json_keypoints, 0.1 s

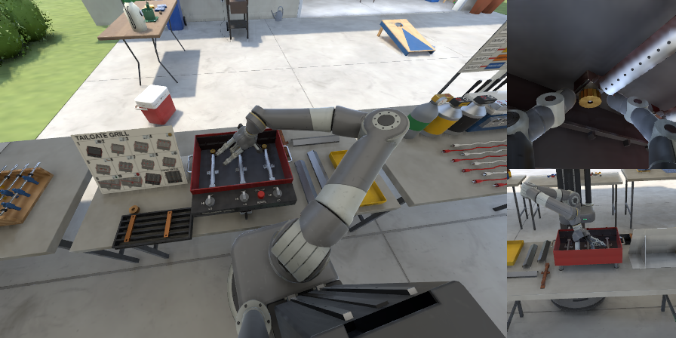R 620 53 94, 34 27 -90, -48 87 8, 36, tips 0 -31 176, 30 123 159, 0 29 178, -30 124 157. Base. Head -15 55. Camera 10 138 773, 55 -15 -82, -26 -97 0
{"arm": {"points": [578.8, 20.3, 201.5, 633.4, 28.6, 91.3, 606.4, 77.4, 95.8], "thumb": [0.0, -30.6, 175.9], "index": [30.3, 122.8, 158.7], "middle": [0.0, 28.6, 178.1], "ring": [-30.3, 124.4, 157.1]}, "base": [0.0, 0.0, 0.000], "head": [-0.263, 0.960]}

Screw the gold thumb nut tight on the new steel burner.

{"arm": {"points": [578.9, 20.2, 201.4, 631.0, 32.6, 91.6, 608.9, 72.9, 95.3], "thumb": [0.0, -26.1, 175.9], "index": [30.3, 125.0, 156.9], "middle": [0.0, 24.2, 178.1], "ring": [-30.3, 123.9, 157.2]}, "base": [0.1, 0.0, -0.001], "head": [-0.265, 0.959]}
